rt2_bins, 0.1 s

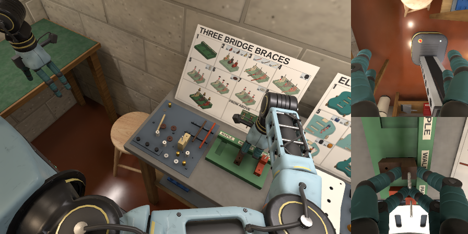R 513 -394 921, 0 0 -100, 100 -1 0, 15, tips 19 -16 130, 19 15 131, -19 3 131, -19 -6 130. L 318 250 1047, 0 0 -100, 0 -100 0, 112, tips 19 66 131, 19 -66 131, -19 -66 131, -19 66 131. Base. Camera 93 -344 1553, 51 29 -81, 52 -86 2

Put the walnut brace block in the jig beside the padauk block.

0 129 128 126 128 128 128 255 128 128 128 128 128 128 128 128 128 128 128 128 128 128 128 128 128 128 0 128 128 128 128 128 128 128 128 128 128 128 128 128 128 128
